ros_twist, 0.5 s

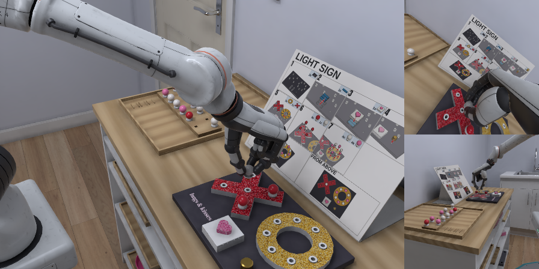R 560 -253 101, 0 1 -100, 99 -17 0, 12, tips 21 49 176, 34 82 178, 9 83 178, -14 61 79, -31 59 72. Base. Camera 51 -742 639, 51 67 -54, 79 -61 0

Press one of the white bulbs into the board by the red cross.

twist: {linear: {x: -0.006, y: -0.009, z: -0.030}, angular: {x: 0.00, y: 0.00, z: 0.00}}
gripper: {position: 0.000}
thumb: {thumb_x: 0.000, thumb_y: -0.012, thumb_z: 0.006}
index: {index_x: 0.001, index_y: 0.004, index_z: 0.003}
middle: {middle_x: 0.000, middle_y: 0.004, middle_z: 0.004}
ring: {ring_x: 0.000, ring_y: 0.000, ring_z: 0.000}
little: {little_x: 0.000, little_y: 0.000, little_z: 0.000}
cmd_vel: {linear: {x: 0.000, y: 0.000}, angular: {z: 0.000}}
